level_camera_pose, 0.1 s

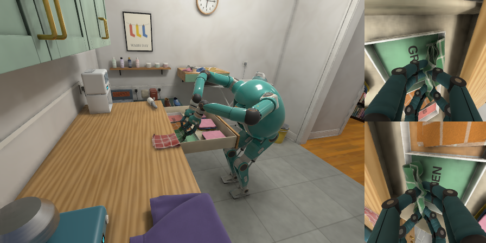R 35 589 1082, -35 90 -25, 84 42 34, 0, tips 0 -15 146, 12 0 147, -12 2 147. L 53 589 1009, -42 91 5, -90 -41 -12, 0, tips 0 11 145, 12 -3 147, -12 -4 147. Base. Camera 1433, 1 44 90, 100 -3 0
R509647521465590475584542534000t500500500i500500500m500500500 L513647502458591505410459488000t500500500i500500500m500500500 B500500500

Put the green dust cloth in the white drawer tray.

R511650521463589474583544533000t500521490i500485492m500483491 L516650503456590505411457488000t500481491i500517491m500515493
